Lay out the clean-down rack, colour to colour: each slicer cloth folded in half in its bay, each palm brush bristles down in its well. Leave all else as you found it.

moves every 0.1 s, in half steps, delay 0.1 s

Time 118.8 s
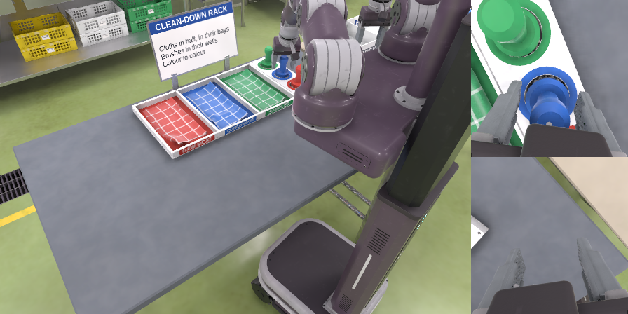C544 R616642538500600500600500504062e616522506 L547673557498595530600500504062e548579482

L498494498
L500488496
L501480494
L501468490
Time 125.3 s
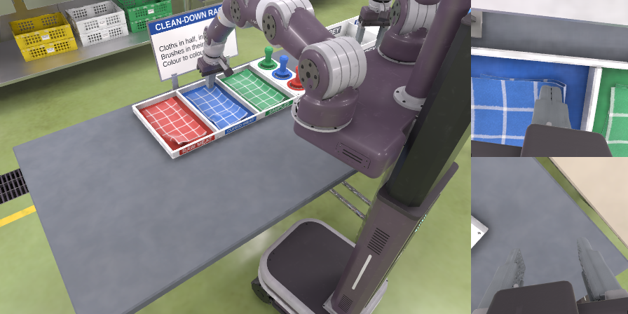C544 R616642538500600500600500504062e616523507 L477682535486596523585500552000e511585472

L510510501
L508506501
L504504500
L502500500
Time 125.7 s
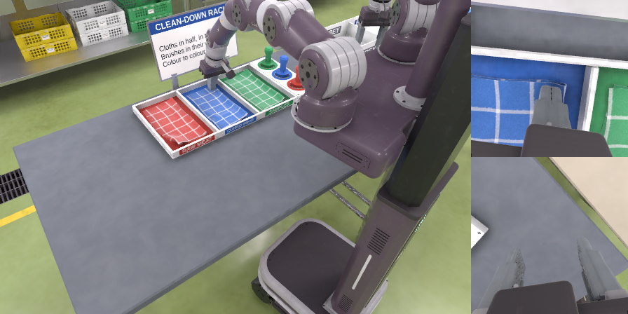C544 R616642538500600500600500504062e616523507 L478685535486596523585500552000e512587473

hold
L500492498
L502486496
L503476494
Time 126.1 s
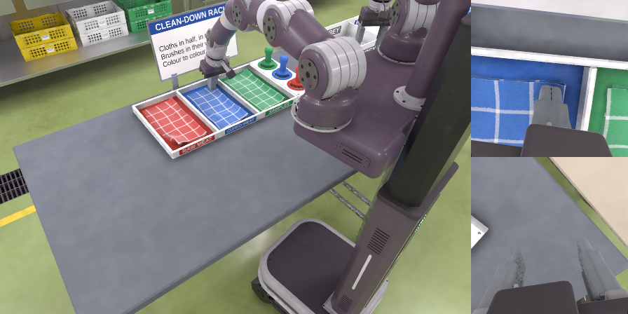C544 R616642538500600500600500504062e616523507 L479683536486596523585500552000e512586473

L505470494
L505468494
L506468497
L507468493
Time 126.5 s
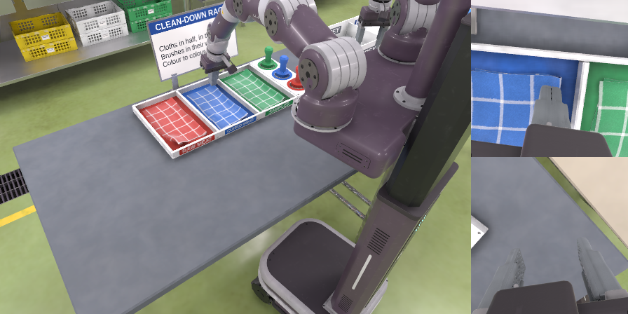C544 R616642538500600500600500504062e616523507 L480677535486596523585500552000e513579473

L508470485
L508472479
L508472477
L508478479
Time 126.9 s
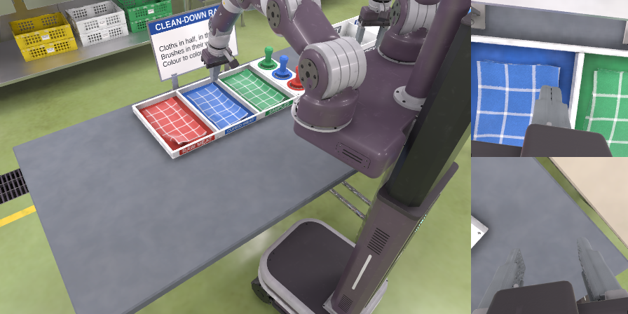C544 R616642538500600500600500504062e616523507 L481671532486596523585500552000e514570471

L508484483
hold
L501496494
hold
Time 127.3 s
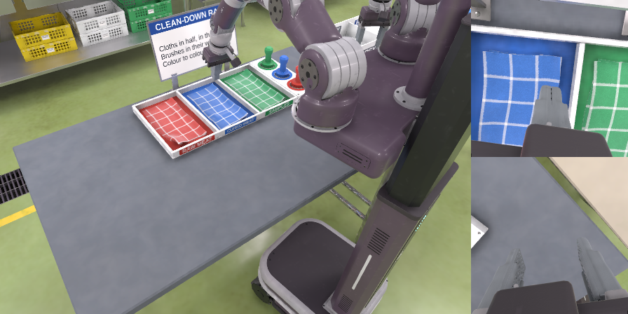C544 R616642538500600500600500504062e616523507 L482669530486596523585500552000e514567470

hold
L507486489498500500540
L517474476498500498540
L522468464496502498540
L524464456494502497527
